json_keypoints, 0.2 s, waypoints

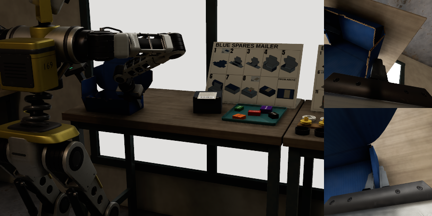R 486 -105 27, 61 0 -79, 1 -100 0, 9. L 460 147 110, 36 -29 -89, -2 95 -32, 0. Base. Camera -1204 -1031 541, 87 41 -27, 42 -91 -3
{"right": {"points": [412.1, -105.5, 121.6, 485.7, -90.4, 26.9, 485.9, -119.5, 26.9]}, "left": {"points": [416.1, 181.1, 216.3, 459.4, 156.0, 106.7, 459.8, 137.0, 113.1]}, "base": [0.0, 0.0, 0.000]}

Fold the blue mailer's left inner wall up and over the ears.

{"right": {"points": [411.6, -103.7, 120.6, 485.1, -92.9, 25.9, 485.3, -112.9, 25.9]}, "left": {"points": [413.8, 137.2, 220.9, 461.4, 125.3, 111.0, 461.8, 105.4, 115.2]}, "base": [0.1, 0.1, 0.001]}
